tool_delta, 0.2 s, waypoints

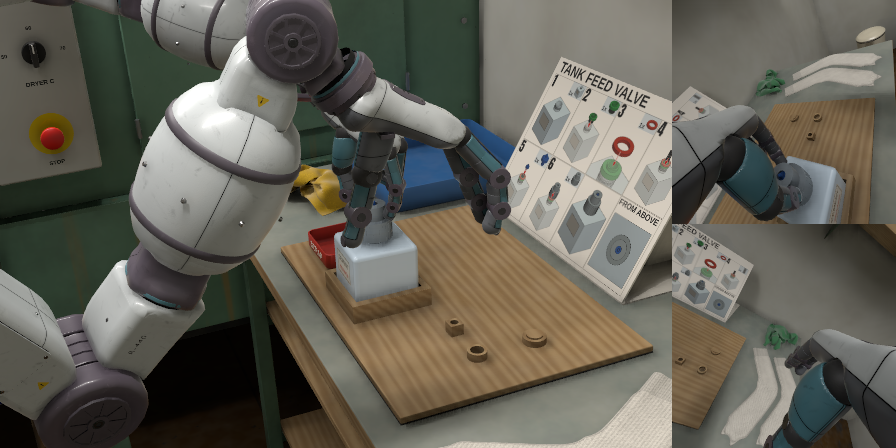R 57 408 855, 1 100 0, 98 -1 18, 119, tips 21 -13 152, 30 130 154, 6 130 155. L 15 563 1249, -1 100 -1, -89 0 46, 19, tips 26 -31 153, 23 -84 155, 9 -56 78. Base. Camera 732, -3 43 90, 100 7 0

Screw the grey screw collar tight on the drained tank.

R500500500500500500500 L500500499500500501501t500500500i500499500m500500501 B500500500
